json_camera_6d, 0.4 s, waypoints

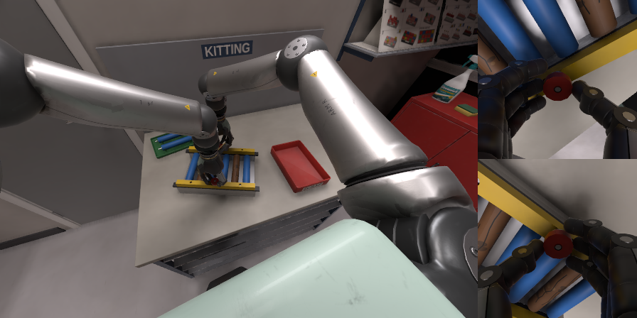R -84 -62 753, 0 66 75, 77 -48 42, 29, tips 0 -23 145, 23 16 146, 0 24 148, -23 16 145. L -95 84 625, 0 66 75, 78 47 -41, 28, tips 0 24 145, 23 -19 146, 0 -21 147, -23 -19 146. Base. Head -23 49. Camera 1480, 0 -66 -75
{"right": {"position": [-0.084, -0.062, 0.753], "rotation": [-0.636, -0.581, 0.508, 0.772, -0.476, 0.422], "gripper": 0.029, "thumb": [0.000, -0.023, 0.145], "index": [0.023, 0.016, 0.146], "middle": [0.000, 0.024, 0.148], "ring": [-0.023, 0.016, 0.145]}, "left": {"position": [-0.095, 0.084, 0.625], "rotation": [0.625, -0.588, 0.513, 0.780, 0.471, -0.411], "gripper": 0.028, "thumb": [0.000, 0.024, 0.145], "index": [0.023, -0.019, 0.146], "middle": [0.000, -0.021, 0.147], "ring": [-0.023, -0.019, 0.146]}, "base": [0.000, 0.000, 0.000], "head": [-0.408, 0.851]}

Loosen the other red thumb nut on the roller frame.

{"right": {"position": [-0.084, -0.062, 0.754], "rotation": [0.148, -0.743, 0.652, 0.989, 0.114, -0.094], "gripper": 0.043, "thumb": [0.000, -0.032, 0.145], "index": [0.023, 0.027, 0.147], "middle": [0.000, 0.029, 0.147], "ring": [-0.023, 0.027, 0.146]}, "left": {"position": [-0.095, 0.084, 0.626], "rotation": [-0.157, -0.742, 0.652, 0.988, -0.117, 0.105], "gripper": 0.010, "thumb": [0.000, -0.005, 0.132], "index": [0.023, -0.005, 0.141], "middle": [0.000, -0.006, 0.141], "ring": [-0.023, -0.005, 0.141]}, "base": [0.000, 0.000, 0.000], "head": [-0.408, 0.851]}
